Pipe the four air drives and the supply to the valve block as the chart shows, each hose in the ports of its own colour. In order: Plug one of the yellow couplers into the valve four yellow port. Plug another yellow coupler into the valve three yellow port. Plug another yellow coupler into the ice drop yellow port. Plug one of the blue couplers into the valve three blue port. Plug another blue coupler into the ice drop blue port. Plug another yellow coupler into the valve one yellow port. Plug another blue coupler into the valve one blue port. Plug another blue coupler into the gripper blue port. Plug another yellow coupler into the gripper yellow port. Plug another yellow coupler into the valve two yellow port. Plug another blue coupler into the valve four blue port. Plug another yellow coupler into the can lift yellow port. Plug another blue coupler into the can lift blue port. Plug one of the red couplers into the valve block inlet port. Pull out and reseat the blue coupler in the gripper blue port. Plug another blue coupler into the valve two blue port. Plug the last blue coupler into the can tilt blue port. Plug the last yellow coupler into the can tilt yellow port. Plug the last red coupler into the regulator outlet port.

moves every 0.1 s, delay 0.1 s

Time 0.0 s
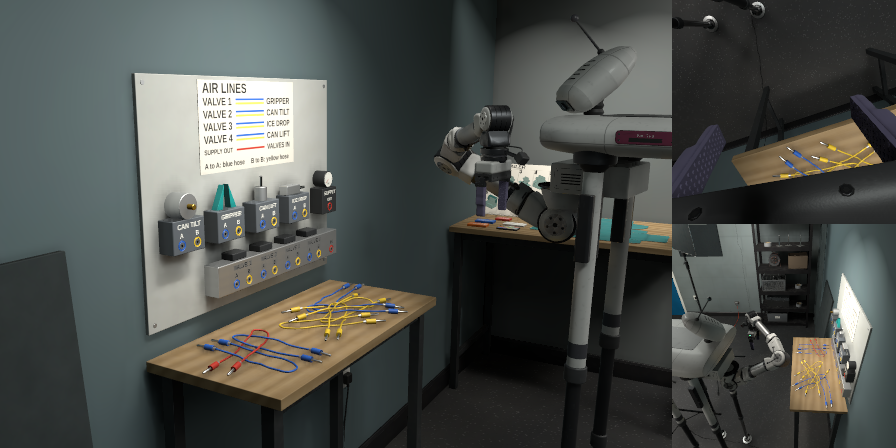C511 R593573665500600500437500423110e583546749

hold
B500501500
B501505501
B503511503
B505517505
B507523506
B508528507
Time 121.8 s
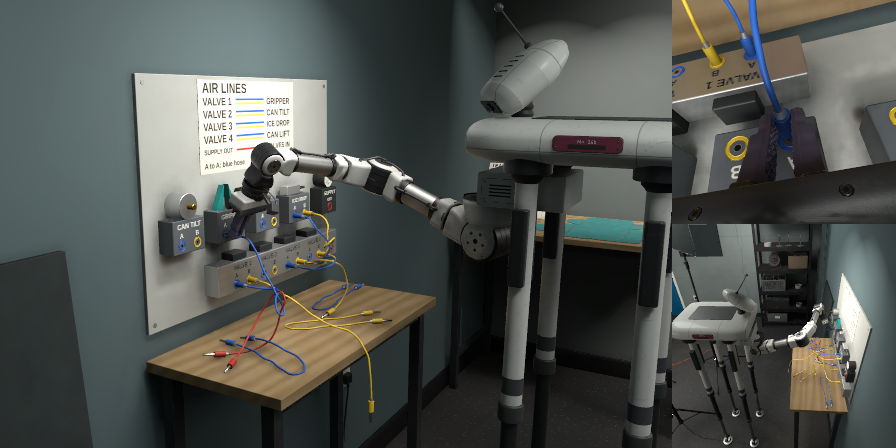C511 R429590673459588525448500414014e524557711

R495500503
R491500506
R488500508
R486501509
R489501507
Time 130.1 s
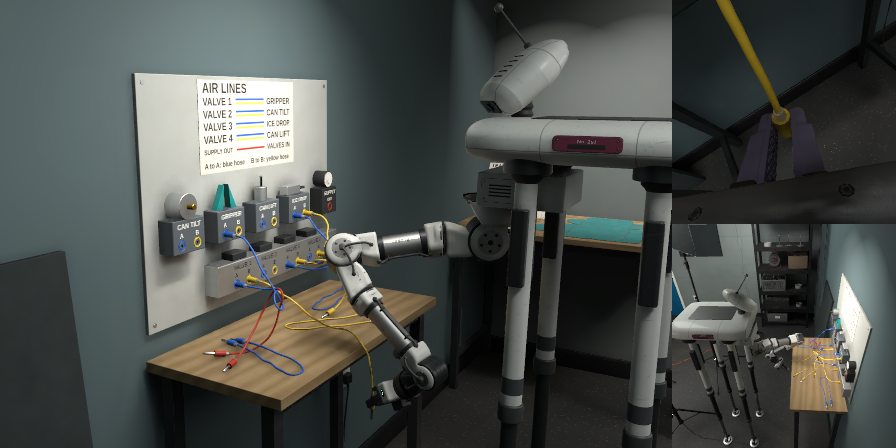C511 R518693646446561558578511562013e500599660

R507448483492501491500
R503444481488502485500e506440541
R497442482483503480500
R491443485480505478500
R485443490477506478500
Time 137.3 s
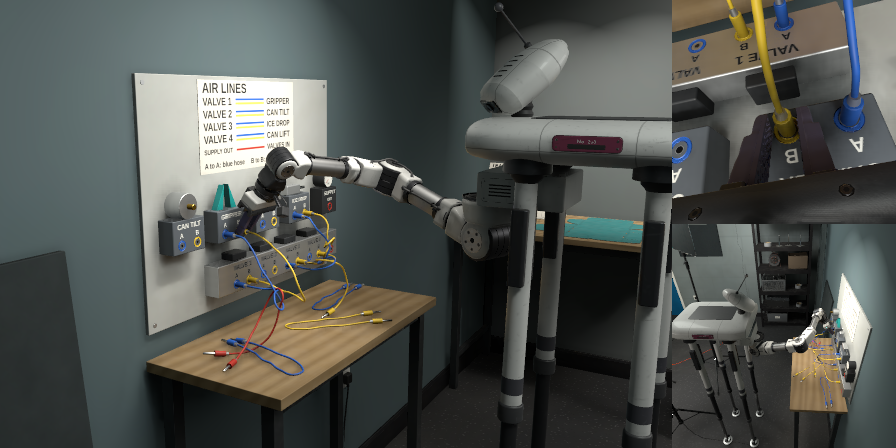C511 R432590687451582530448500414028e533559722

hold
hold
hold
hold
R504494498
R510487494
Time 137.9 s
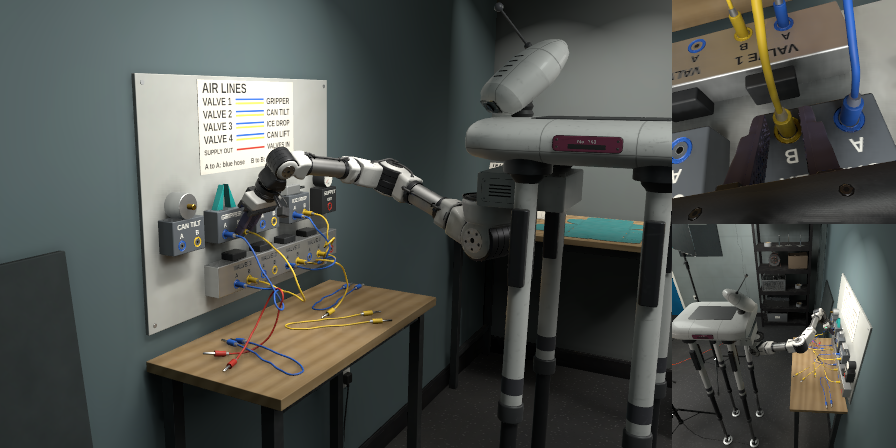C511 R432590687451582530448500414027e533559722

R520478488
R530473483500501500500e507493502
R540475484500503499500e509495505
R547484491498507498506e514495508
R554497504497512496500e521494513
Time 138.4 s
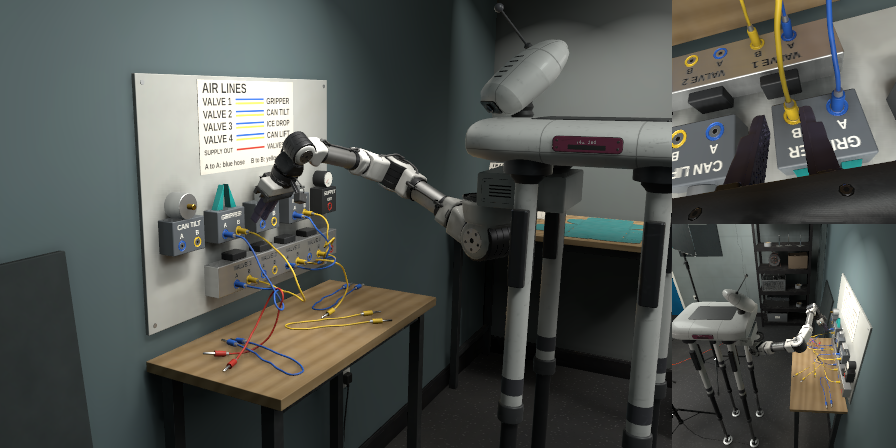C511 R446579680452582531446500416027e536556723

R558508515496518494511e526497517
R559515523495521493500e528502520
R558520525494523494505e532503520
R556527524494525495500e538494517
R555533521495527496500e537494515
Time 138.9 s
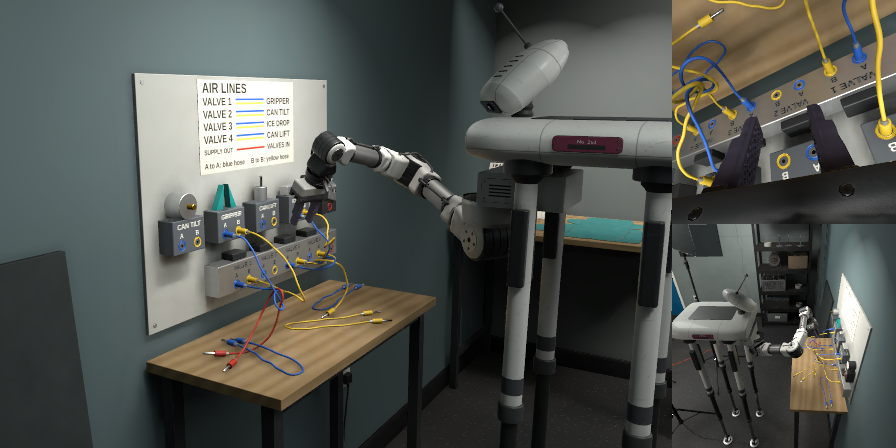C511 R474585689469588536423499437041e549555731

R551539518497528497500e529501513
R547545515498529498500e522510513
R543549513499530499500e517512511
R541551511499530500500e514514510
R539552510500530500500e513501504
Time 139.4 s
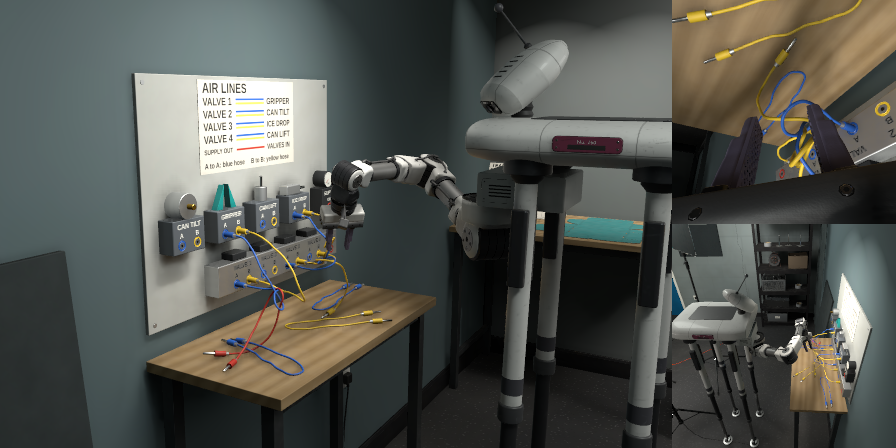C511 R498606697491590542402499481041e563556738

R536553511501531500500e510495501
R531552512503532499500e502500501
R525552513503531499500e495514503
R519549519504527499500e495521505
R514542525504522498500e501518507
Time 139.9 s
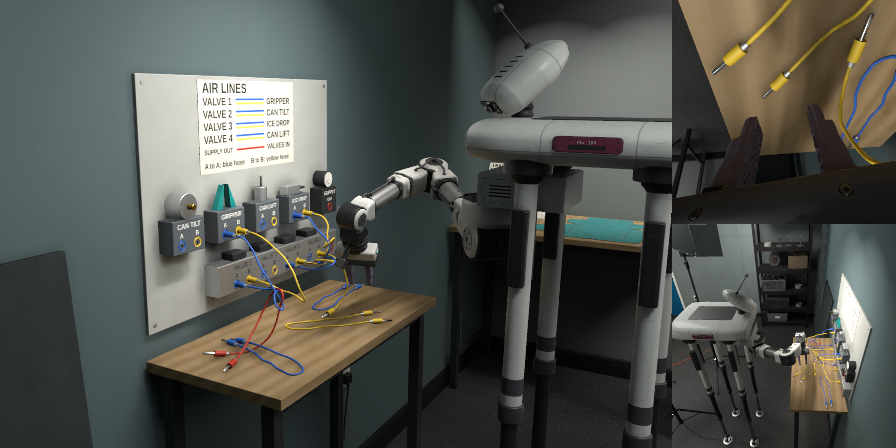C511 R513633703515589544406500534041e566559740

R509529524503514499500
R504516518502506499500
R501506510
hold
hold
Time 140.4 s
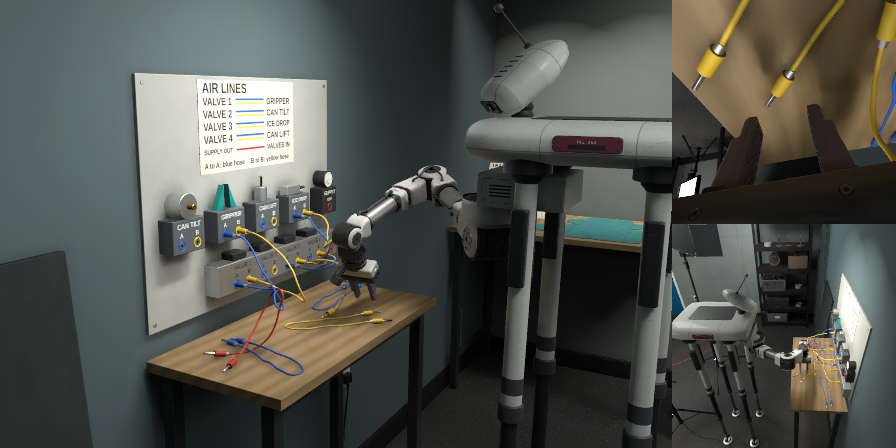C511 R517643712524586544413500549041e567565742

hold
R501504502
R502510504500501500503
R504519507
R504525508500502500500
R504527507
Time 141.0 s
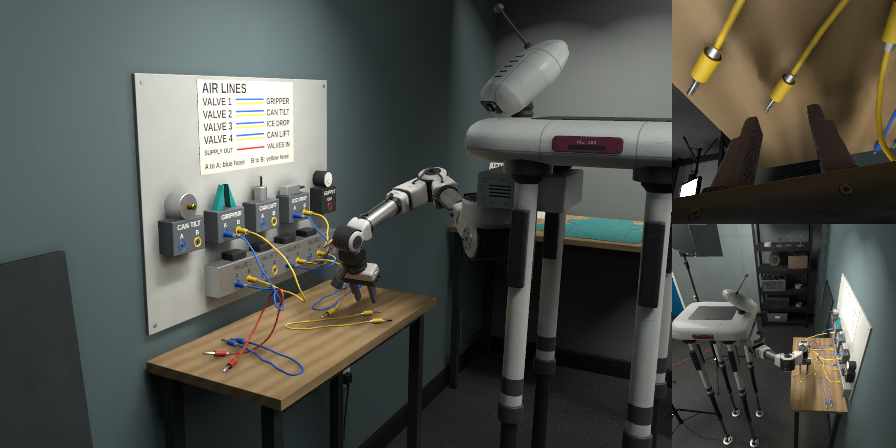C511 R517647714525586544413500550044e568567743

R502524504
R500518501
R500513500e496505500
R500508500
R500505500499500500460
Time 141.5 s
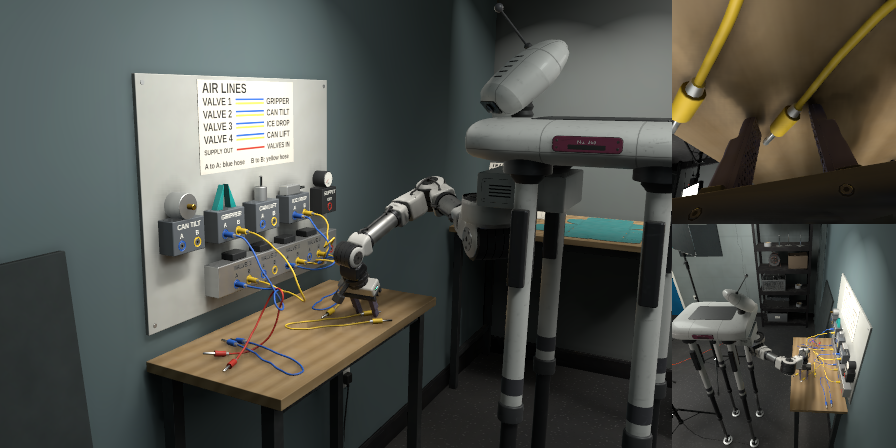C511 R518657715525586544414500551043e567573744

R500505500499500500460
R500505500499500500460
hold
hold
R502505500499500500472
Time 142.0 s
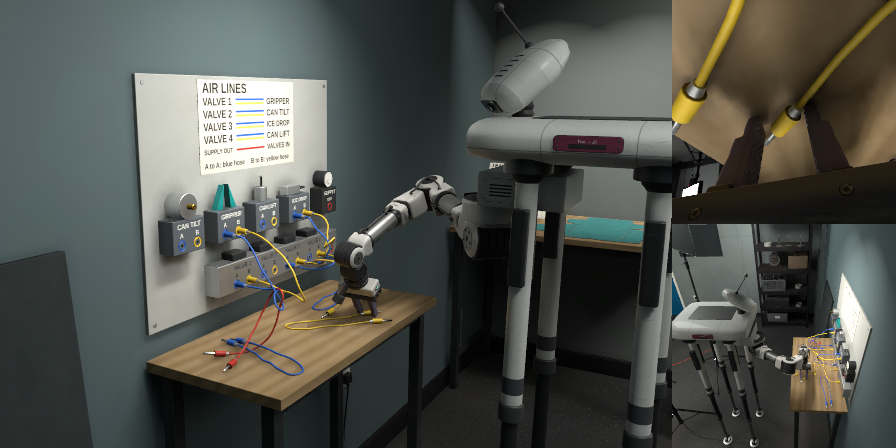C511 R518657715525586544414499551028e567573744

hold
hold
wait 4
R501499498500499500500
R500490495500496500500
R496474489500491500500
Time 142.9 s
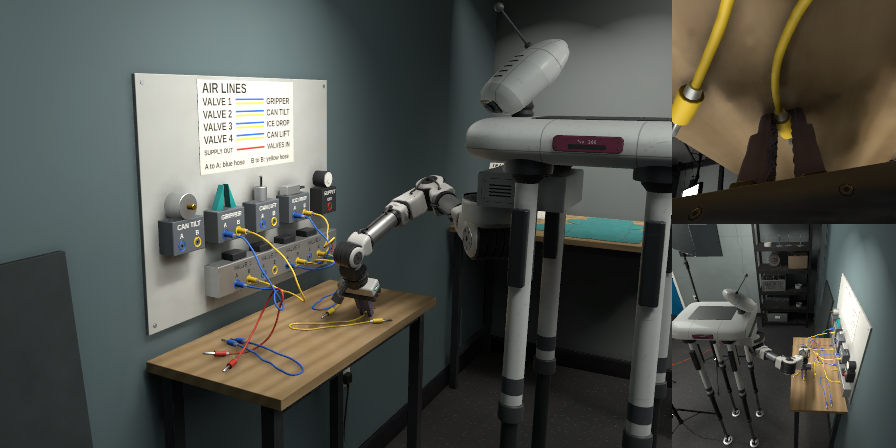C511 R518657715525587544414499551014e567573744

R492462483500486499500e496476494
R483459479500479499500e489474490
R476463478500473499500e487475489
R472466478501469500500e488479489
R471469479501468500500e491482491
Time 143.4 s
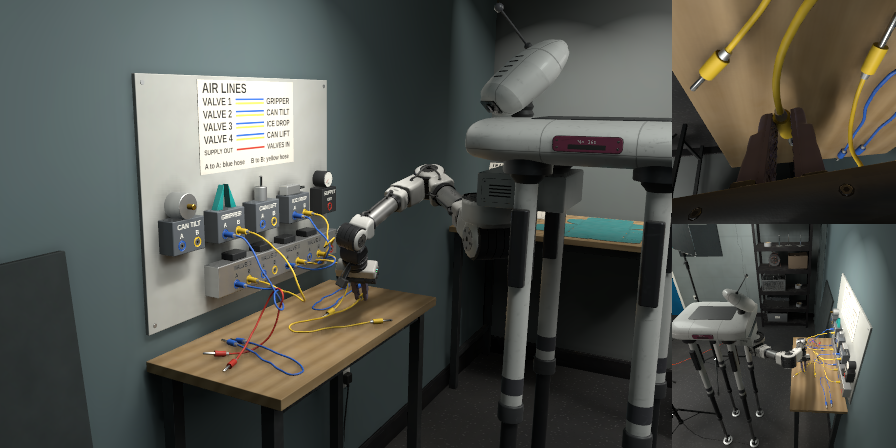C511 R512641707512586549403500524014e564562740

R471473482501468500500e495485493
R470477487500468500500e501488496
R470482492500468500500e507497501
R470485497500468500500e511515509
R471491503501468501500e516521512
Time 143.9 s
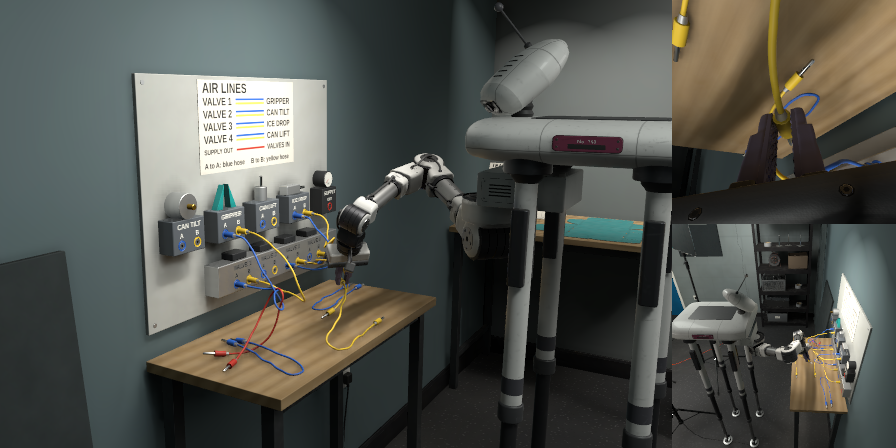C511 R497628699484586549405500469014e563556738

R470496509501468501500
R467500514501468501500
R464502518500469500500
R461505521500476500500e510514506
R461506522500483501500e501511503
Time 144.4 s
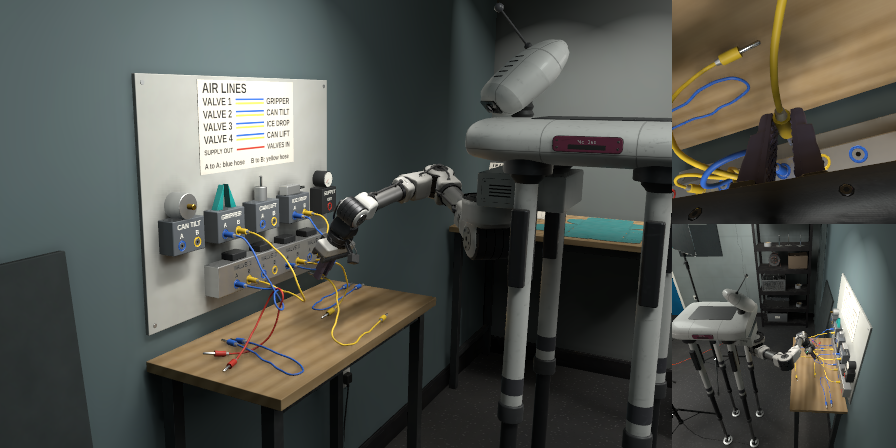C511 R481626703460585534435500424014e571565743

R468505518500491501500
R479504513
R489502507
hold
hold
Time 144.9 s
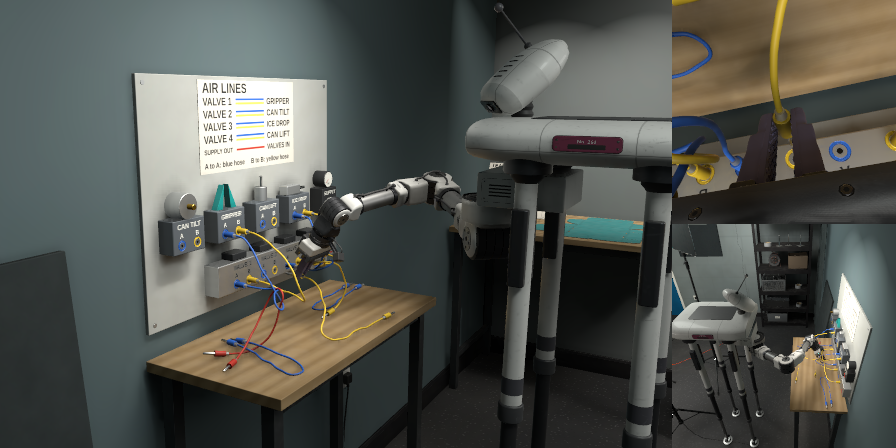C511 R468628711454585528448500415014e570569744

hold
R494498506499500499500
R488497512
R485497513
R488499509e494499498
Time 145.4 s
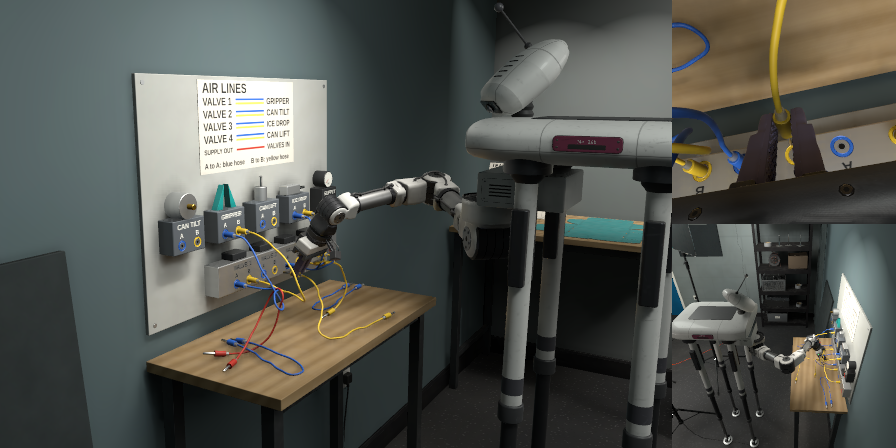C511 R465627714455585527448500415014e569569744

R490500506
R492500505
R492500505
R491500505
R489500506
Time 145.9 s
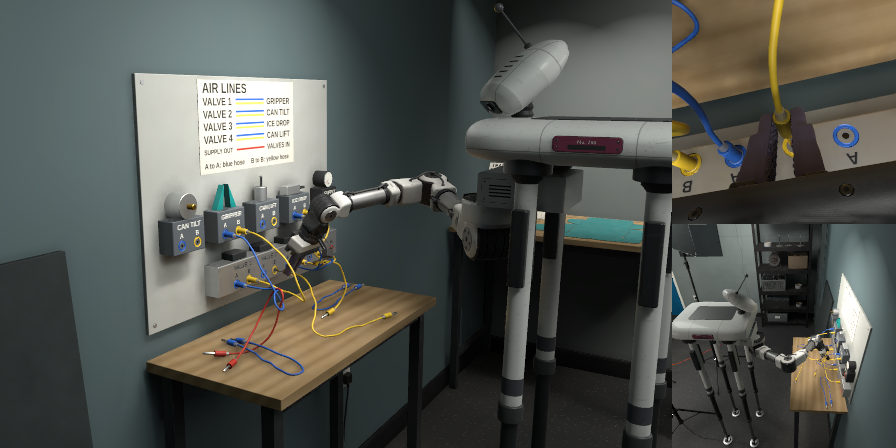C511 R460627717455585527448500415014e566570743

R488500508
R492501506
hold
hold
hold
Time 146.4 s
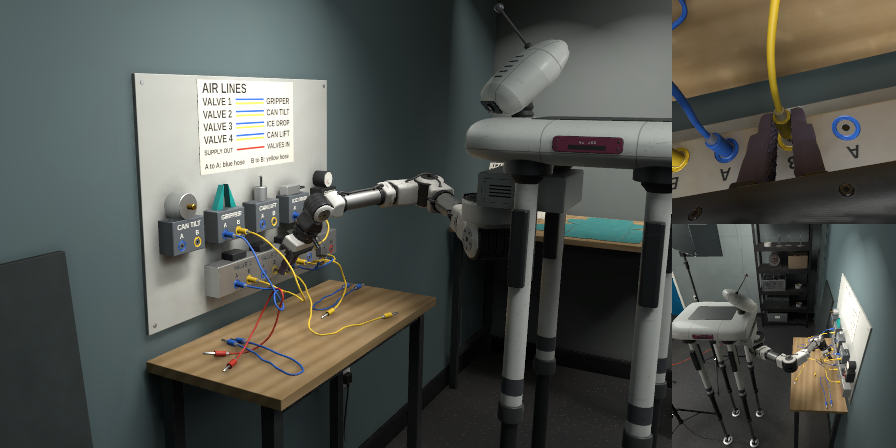C511 R456626719455585527448500414014e564571742

R495500504
R491500507
R488500509e492499497
R486501510
R489501508
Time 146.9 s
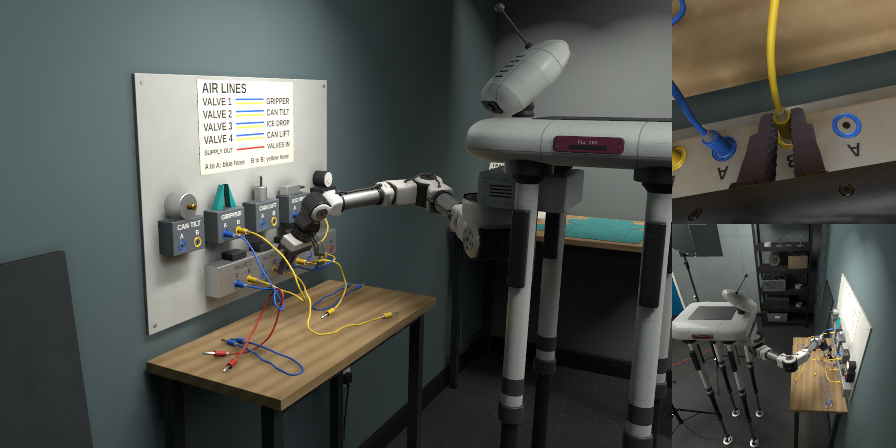C511 R455626720456586526448500414014e562571742

hold
hold
R498501503
R500501501501500501513
R501500501
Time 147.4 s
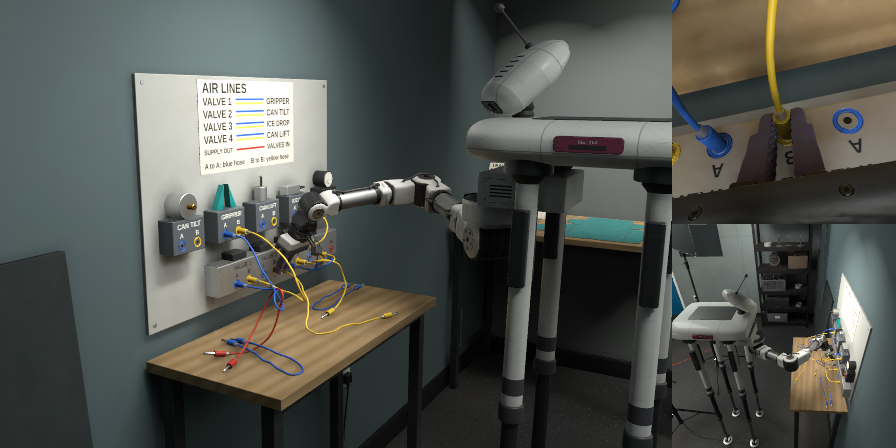C511 R453626721456586526448500415014e562571742

hold
hold
hold
hold
R504495497
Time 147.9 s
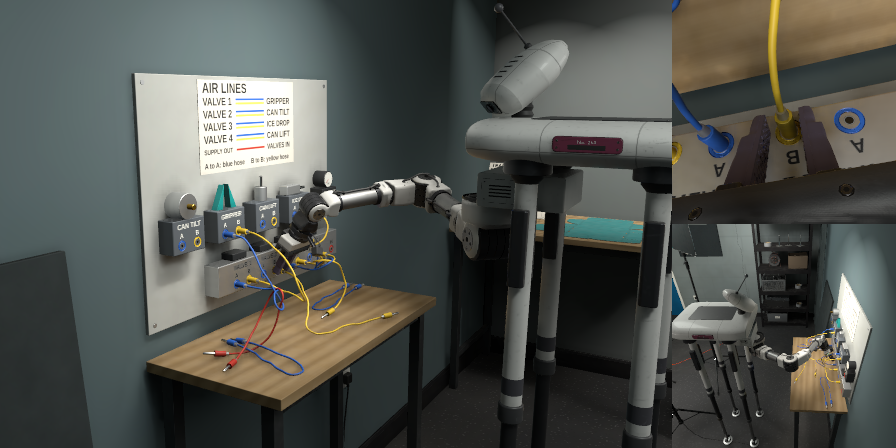C511 R454626721456585527448500415027e562571742

R509487494
R518474489e513483500
R526465485e519478500
R537460482500501500500e526473499
R545463481499502499506e531475499
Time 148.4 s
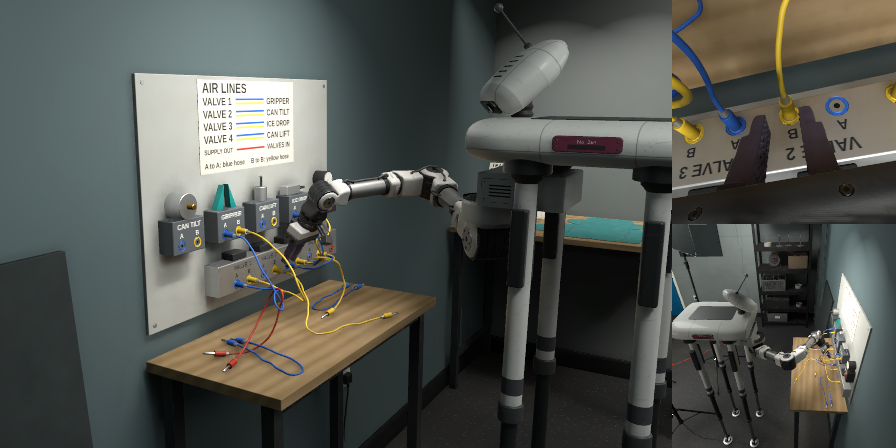C511 R462615716455585527448500415027e567565742

R554472485498503496500
R560483490497505494512
R564493495496506494500e546494501
R565499500496508494503e552497501
R565503509496510495500e556502499
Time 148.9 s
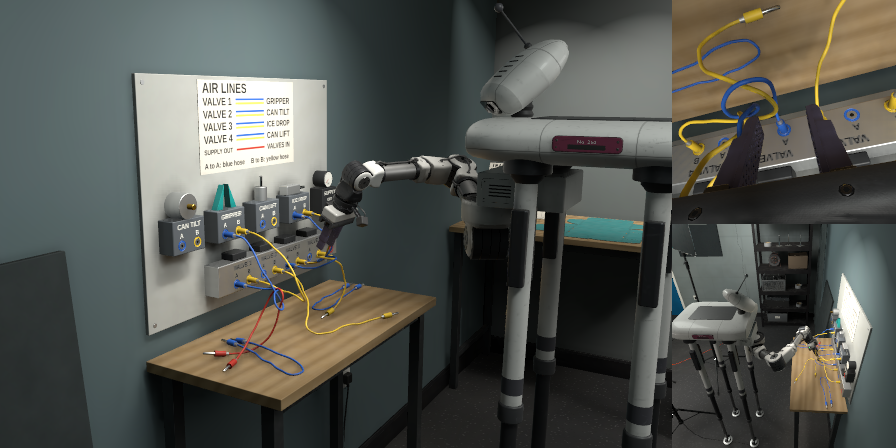C511 R490605711463589527442500419042e586557742

R562507518498512497500e560506496
R555511530500514500500e562511493
R549515539502516502500e560515490
R542516547504518503500e555515488
R538517550505518504500e548515485
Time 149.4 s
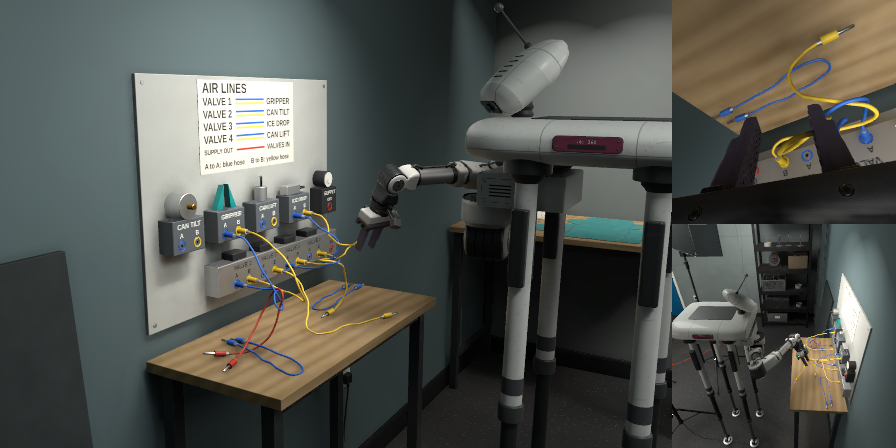C511 R518610724470589534425499434042e615561740

R535518552506518504500e543515485
R534519552507518504500e537515485
R530522553507518503500e528513488
R523526553508517503500e517516494
R512532553508516503500e503518503
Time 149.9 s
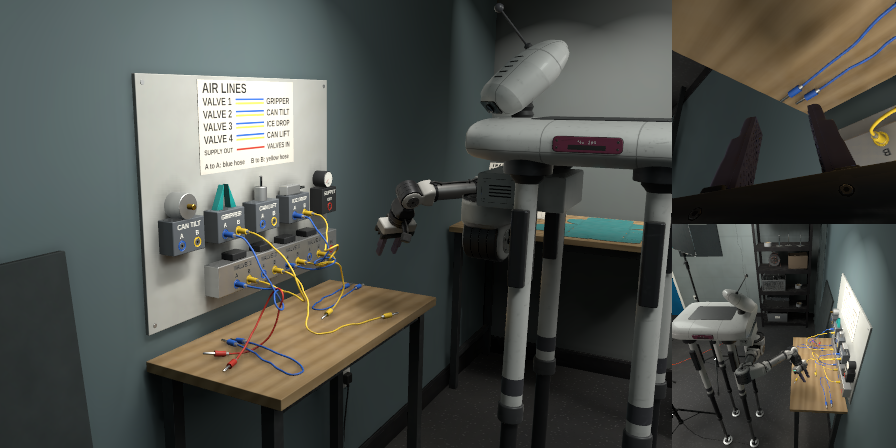C511 R534620750477583551408500460042e636568733

R501538550508514503500e488523511
R485540544508512502500e473523520
R471539536507509502500e460524524
R458531527506506501500e449520525
R451523519504504501500e444519523
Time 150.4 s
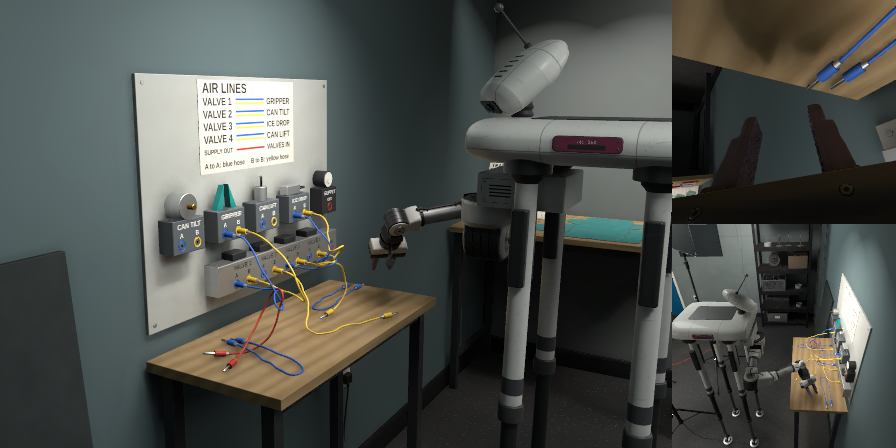C511 R530638772486575565402500480042e629579739

R447514511e444514519
R449508505501501500500e447509514
R460506501e459509509
R472502500e472505504
R486500500e488500502
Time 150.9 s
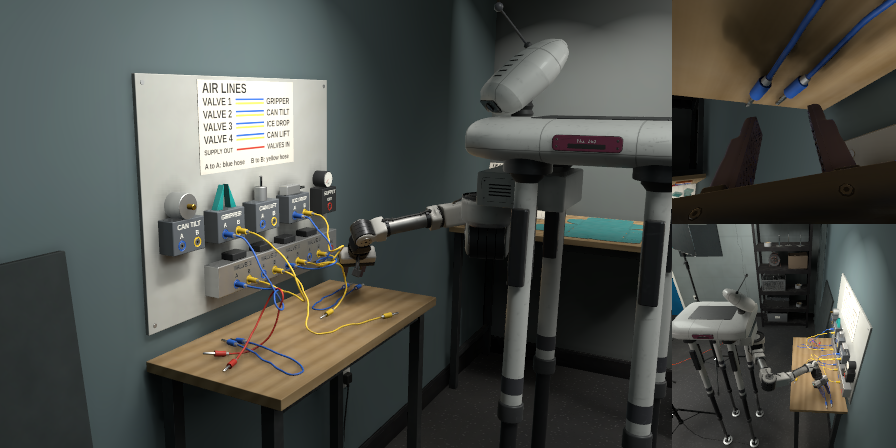C511 R507644777489573567401500483042e604586747

hold
hold
hold
R499500500
hold
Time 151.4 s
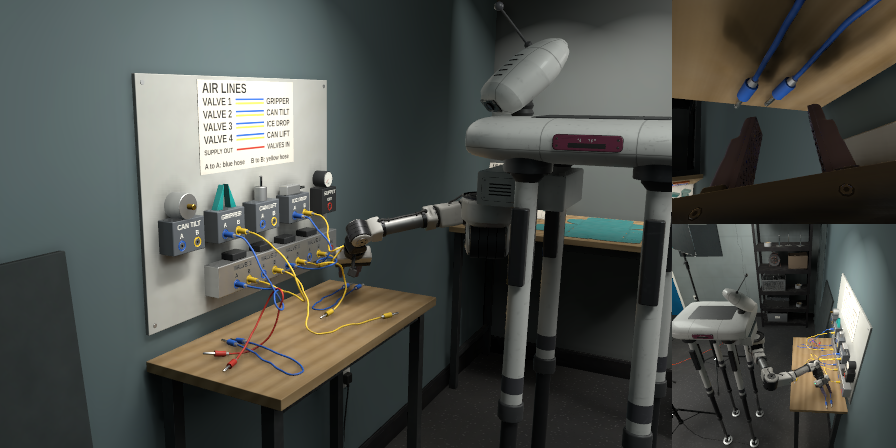C511 R505644777488573567401500483042e600586747

R499501502
R499505506500501500500
R498511513500502500500
R497518521500503500500
R497522522500503500500
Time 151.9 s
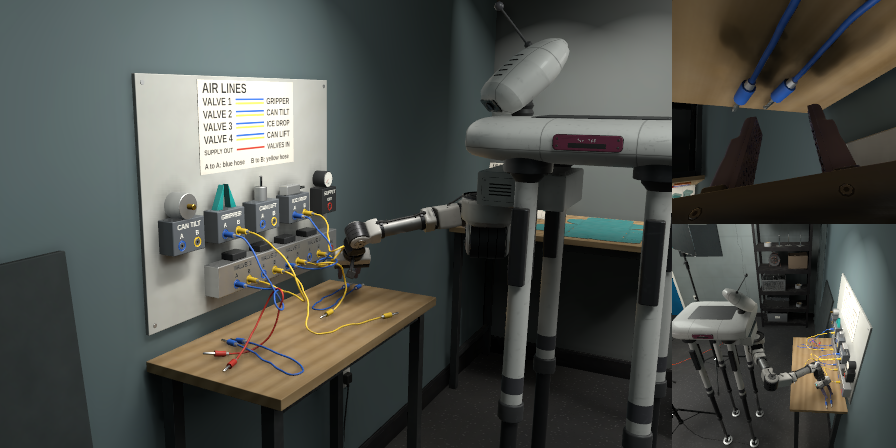C511 R505647780489573567401500485042e600588748

R497524516500503500500e492511501
R498521508
R499517503
R500510501
R500507500
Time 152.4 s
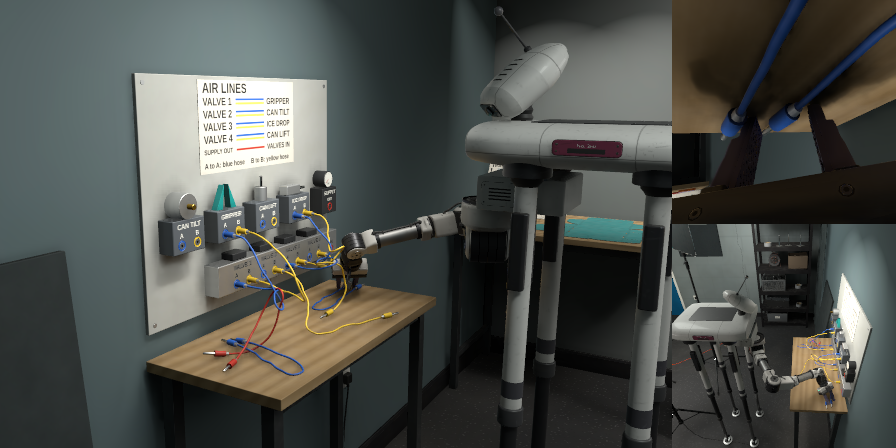C511 R504657786491573568401499488042e597593748

hold
R500505500500500499460
R500505500499500499460
R500505500499500500460
hold
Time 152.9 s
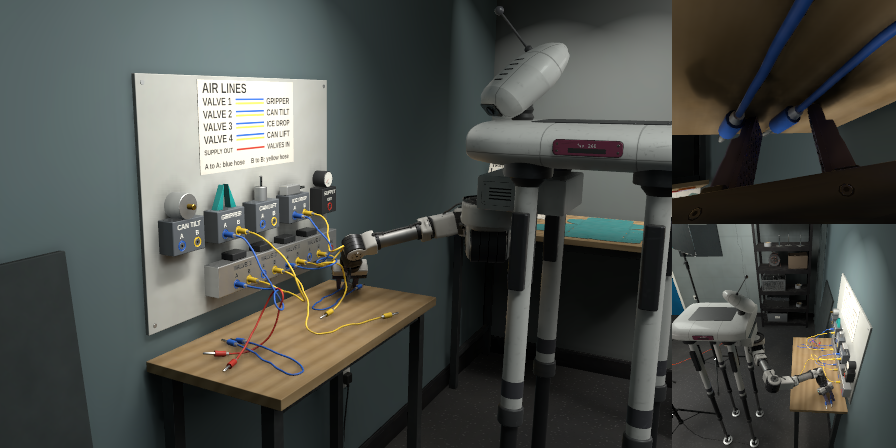C511 R504657786491573568401499487042e597594748

hold
R499505500500500499474
hold
R499505500499500500500
hold
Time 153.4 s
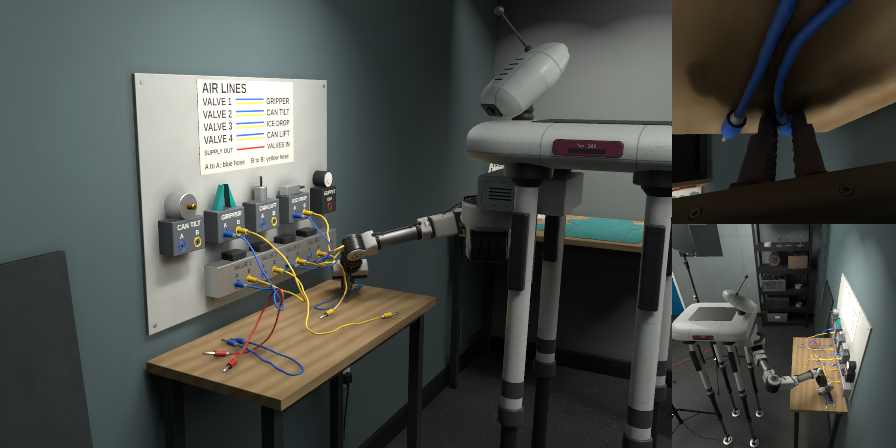C511 R504657786492572569401500488014e597594748

hold
R501498497
R505491492
R515478484499497500500
R525468477500494500500
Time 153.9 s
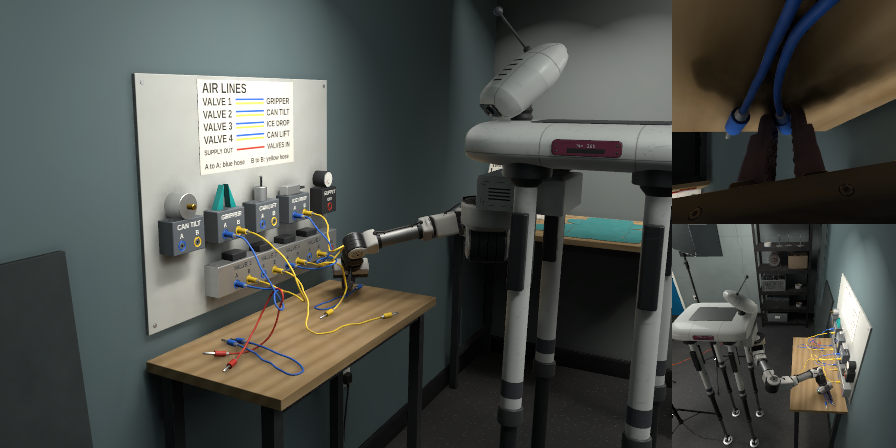C511 R505655784491573568401499487014e598593748

R535464470499488500500e550471490
R538466467499482499500
R529460472499475499500
R515453479499471499500
R498448488499468499500e540468476
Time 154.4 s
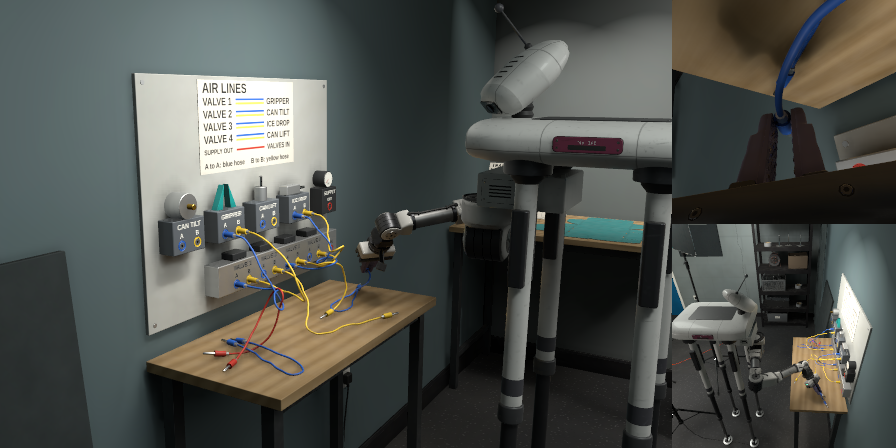C511 R520636770472574562409500459014e622581742

R484452493499467500500e524473482
R469464497500468500500e504484494
R460477496500471501500e489496505
R461497485500478501500e481503510
R467511472501486501500
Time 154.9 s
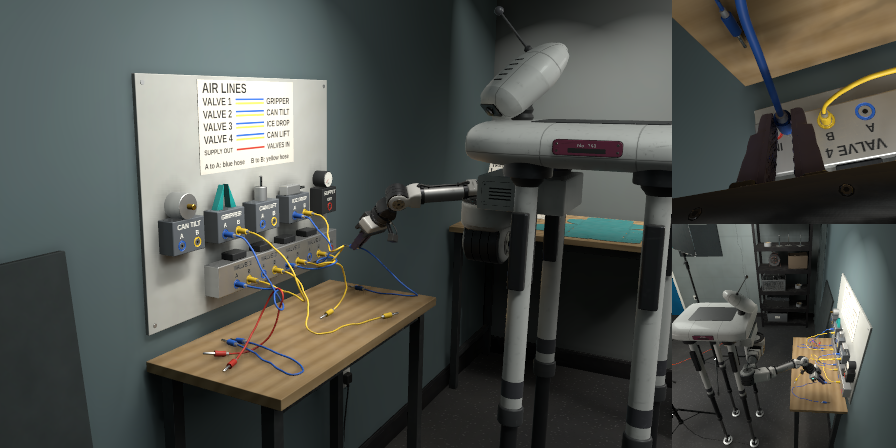C511 R508618767446574540441500419014e631571736

R470520464501493501500
R471521464
R475516474e472508512
R481509486e478503508
R489503495e488500504
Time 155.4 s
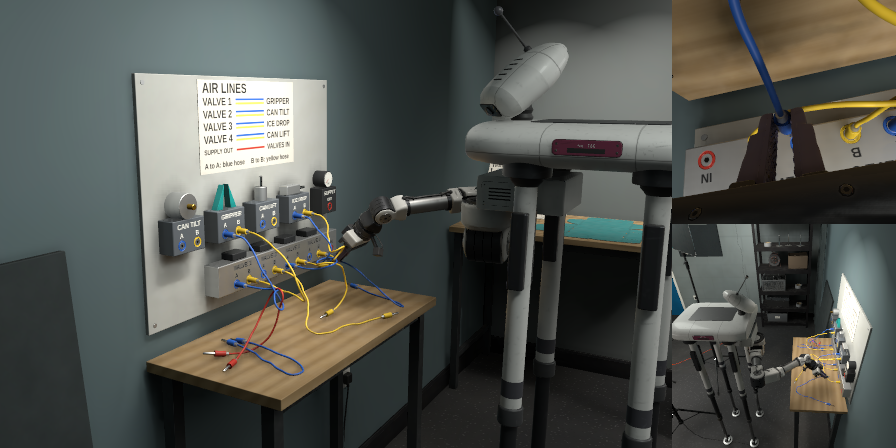C511 R494626752442573535448500414014e619576742

hold
hold
hold
R494498507e494496502
R488497513e490498504
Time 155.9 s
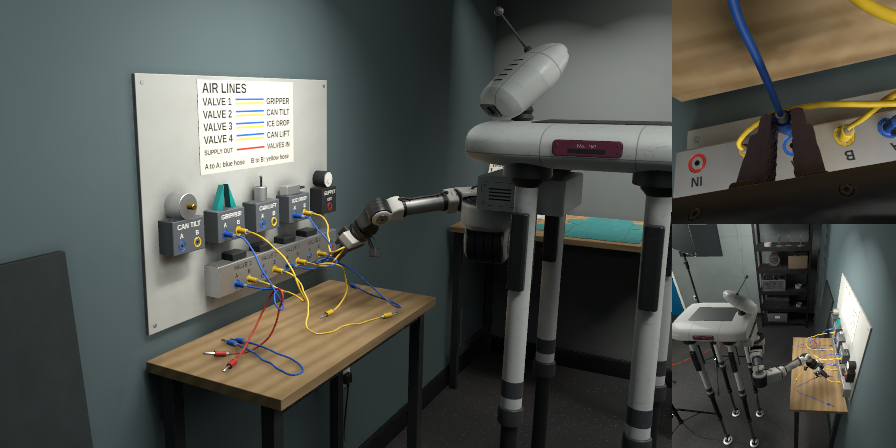C511 R492627751442573535448500414014e615576743

R485497514e486497504
R487500510
R490499507501500501500
R492499505
R492499504
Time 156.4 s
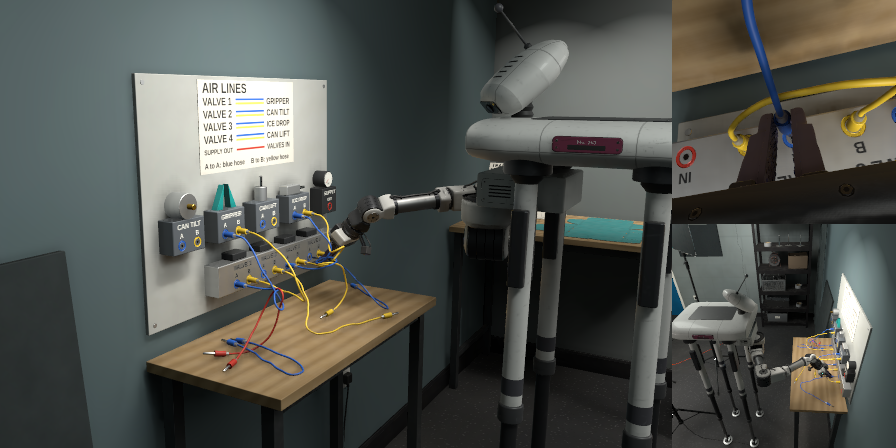C511 R486626757442573535448500414014e610575745

R491500505
R490500507
R489500508
R492500506
hold
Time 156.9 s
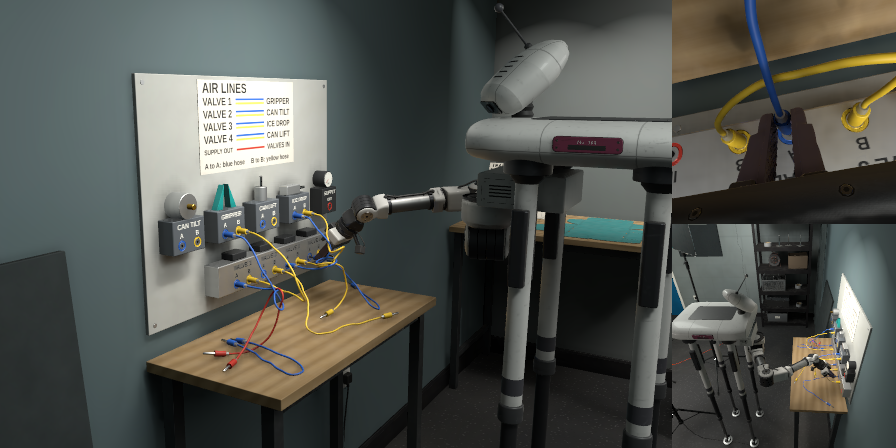C511 R481626759441573535449500414014e606576746

hold
hold
hold
R496500504
R492500506e491497501
R489500508
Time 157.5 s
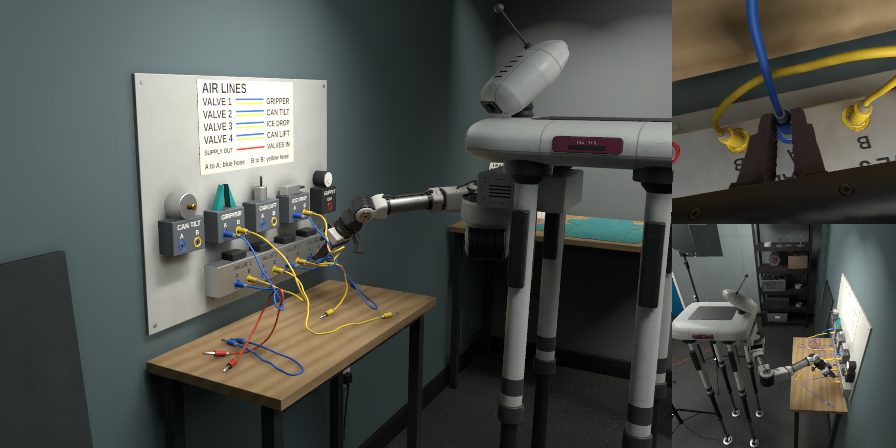C511 R480626759441573535449500414014e605577746

R487501510
R489501508
hold
hold
hold
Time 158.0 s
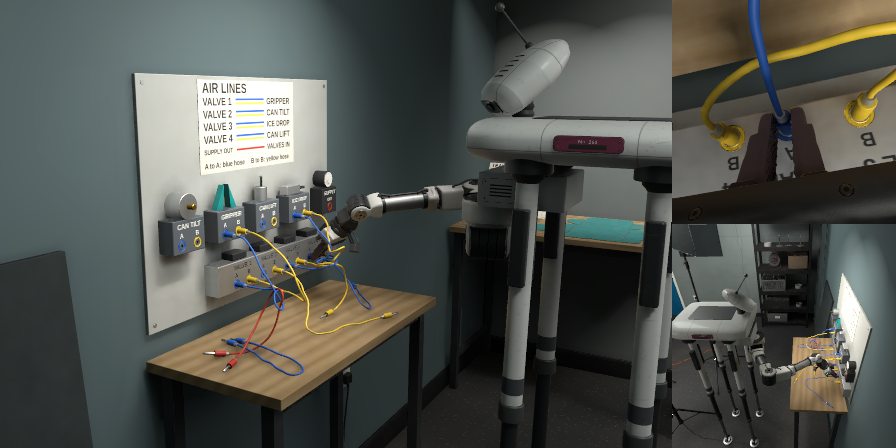C511 R478626761442574535449500414014e601576747

R498501503
R501501501501501501513
R502501501
hold
hold
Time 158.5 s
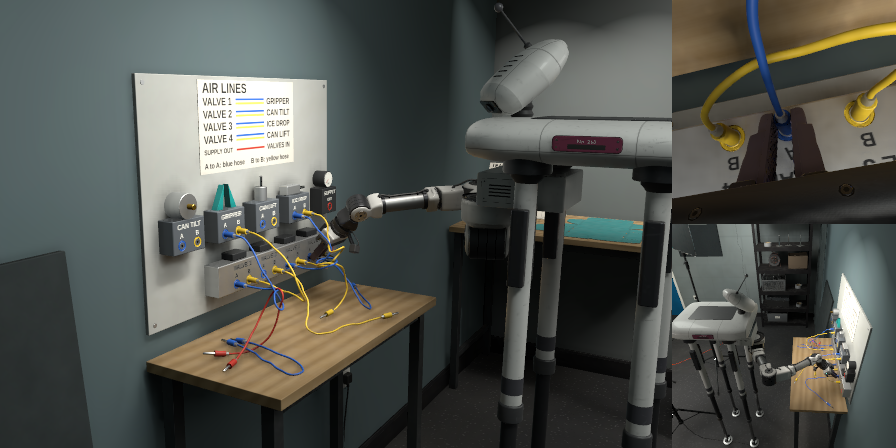C511 R478626761442573535448500414014e602576747

hold
hold
hold
hold
R504494497
R508488496
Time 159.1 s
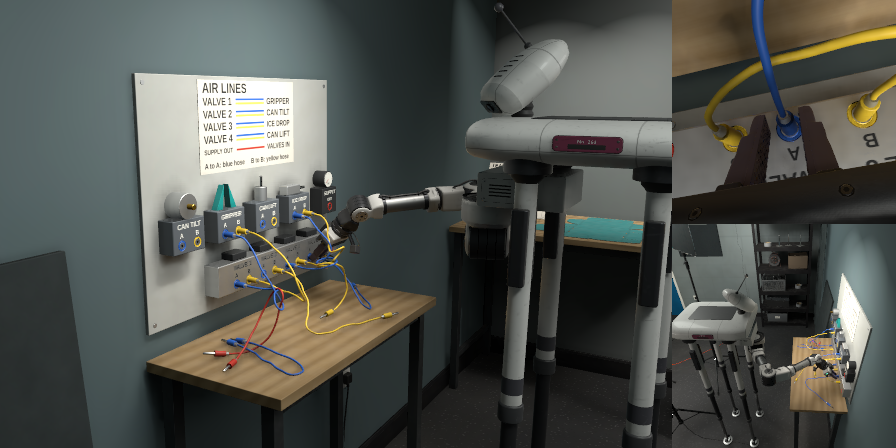C511 R478626761442573536448500415027e602576746

R517480499e518487495
R525477505e526485492
R531481515e533488490
R534486524e535497490
R537487525e537498488
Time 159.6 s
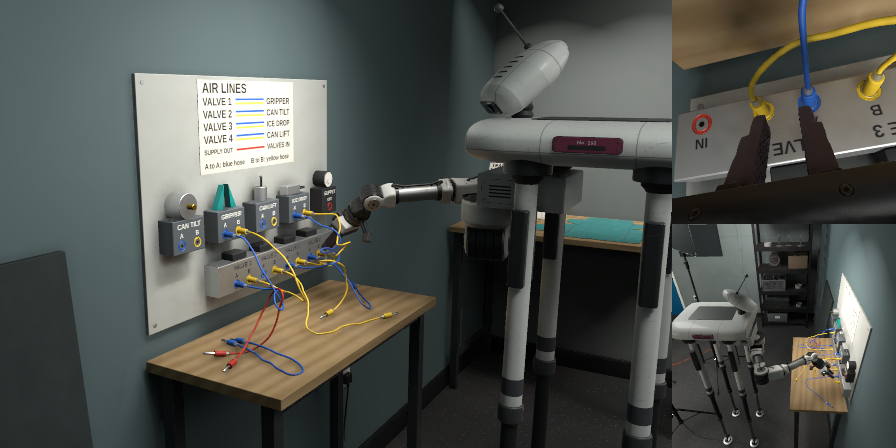C511 R489617764442573536448500415027e612571744

R538483519e537496486
R538477504e536491483
R535474492500500500503e534487481
R522480485
R505490484500500500507
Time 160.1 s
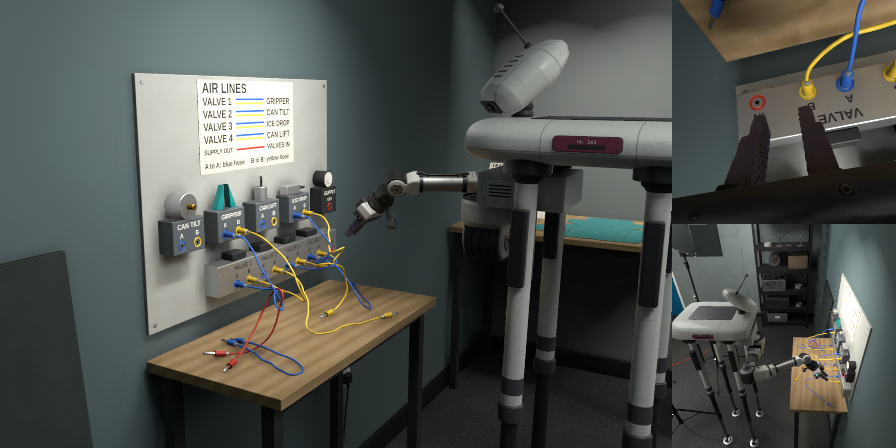C511 R508607768442573536448500415027e630568736

R482505485
R466517487500499500509
R456524490e457505520
R457525493e457506518
R470520501e469507512
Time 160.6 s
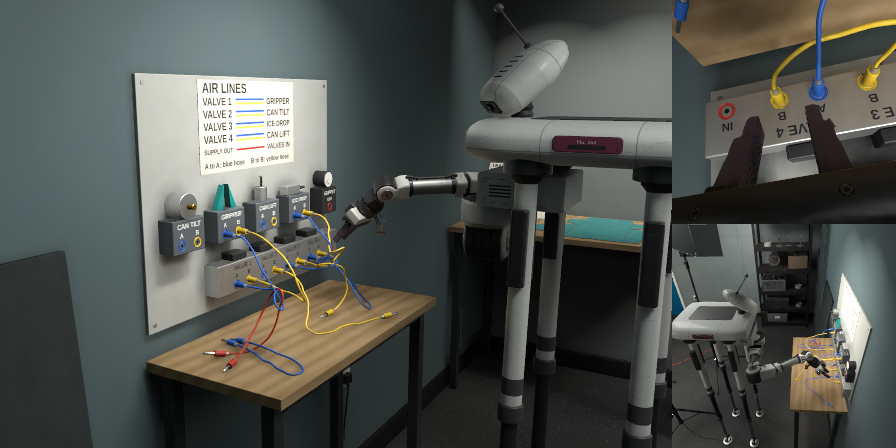C511 R495612761441573535449500414038e622567740

R487513510
R510502520
R529491522499500500503
R544479515499498498500e541491483
R550470501499495497500e545486477
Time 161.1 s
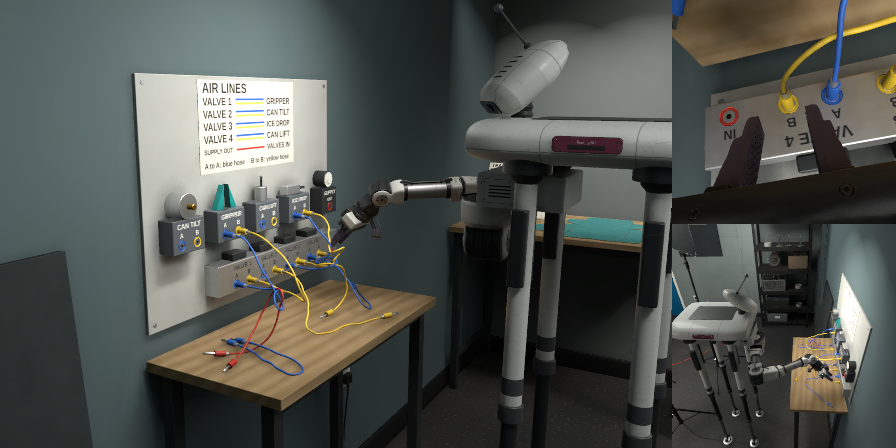C511 R497614768441573535448500414038e619570741

R549468484498492496500e545486474
R546472469497490496500e543492473
R541480457497488495500e537497475
R537489449498486494500e533500476
R532497443498484493500e528505480
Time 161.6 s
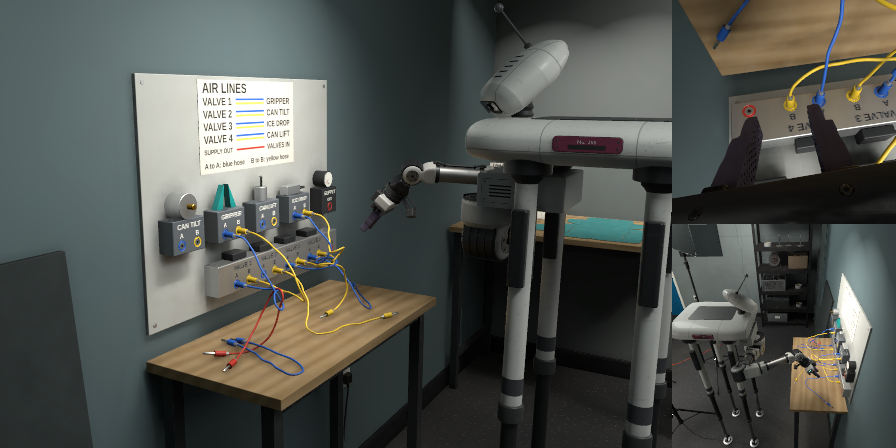C511 R520601756442578524462500407041e641565729

R527504440498482493500e522506483
R518511438498481493500
R508518439498479493500
R495526442498478494500e489510513
R485532447499478495500e476506521
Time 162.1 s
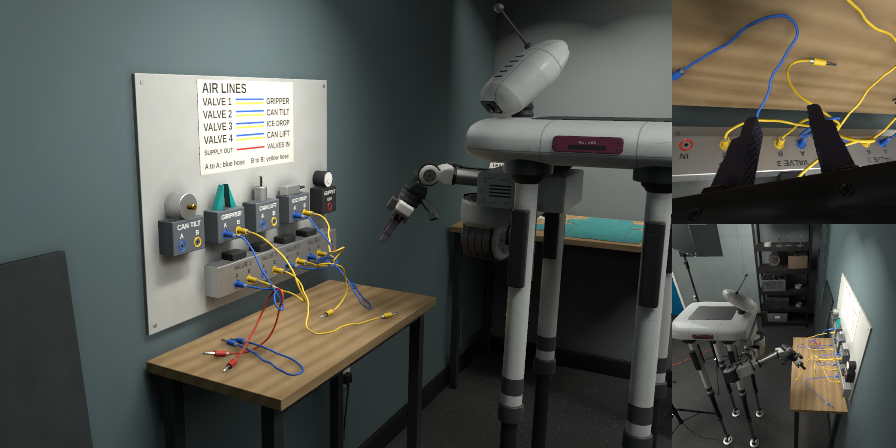C511 R529605726447585504493501400041e650568722

R474537455500480495500e462502530
R468539464501481495500e450501534
R462539477501484494500e440500535
R459538489501487493500e437501532
R457535501501491493500e435502526
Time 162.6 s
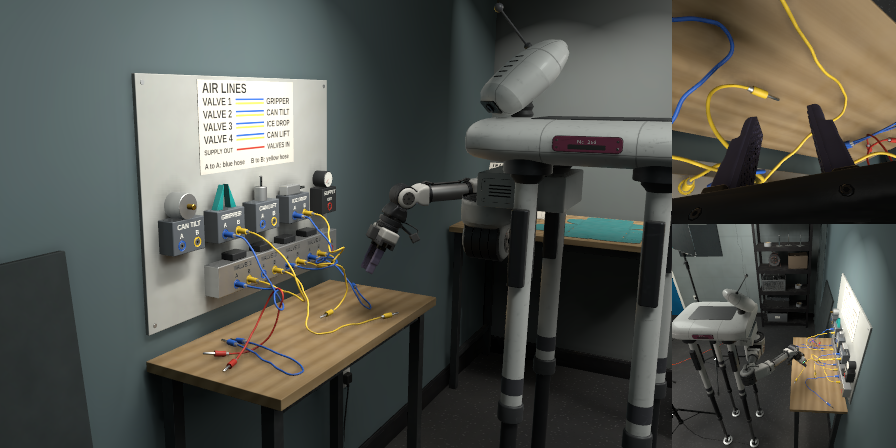C511 R514624708456589489525501403041e630570737

R458533509502493493500e439505520
R460530515503495493500e443505514
R462527517503497493500e448506510
R471520515502499495500e462506506
R481513510502499497500e475504503
